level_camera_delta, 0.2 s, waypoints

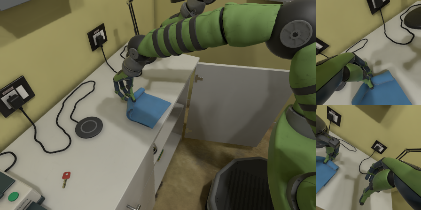R 51 412 713, 0 100 0, -91 0 41, 50, tips 15 8 146, 23 73 144, 6 74 144. L -105 533 556, 17 98 -8, 90 -18 -40, 3, tips 14 -34 146, 24 -51 143, 6 -53 143. Camera 1379, 0 72 70, 100 0 0

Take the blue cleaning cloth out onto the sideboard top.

R500500500500500500499t500500500i500500500m500500500 L464510516498500493497t503464493i496518492m500510496
